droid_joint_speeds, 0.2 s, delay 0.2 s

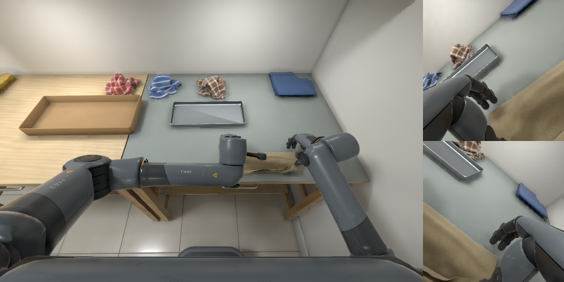R joints -11 30 -7 119 18 -68 18, 486 -322 32, -3 0 -100, 100 0 -3, 62, tips 17 9 124, 27 87 125, 6 88 124, -13 40 66. L joints 46 23 -80 102 11 -84 91, 486 -74 31, -1 0 -100, -100 0 1, 63, tips 17 -8 124, 27 -87 125, 6 -88 125, -13 -41 66. Torso joints 665. Base. Head 0 54. Camera 123 -1 629, 58 0 -81, 0 -100 0

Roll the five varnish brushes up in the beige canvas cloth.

[-0.01, -0.01, -0.02, -0.06, -0.02, 0.07, -0.01, 0.30, 0.000, 0.000, 0.000, 0.000, 0.000, 0.000, 0.000, 0.000, 0.000, 0.000, 0.000, 0.000, -0.03, -0.03, -0.03, -0.08, -0.04, 0.06, 0.01, 0.30, 0.000, 0.000, 0.000, 0.000, 0.000, 0.000, 0.000, 0.000, 0.000, 0.000, 0.000, 0.000, 0.000, 0.000, 0.000, 0.00, 0.00, 0.00]
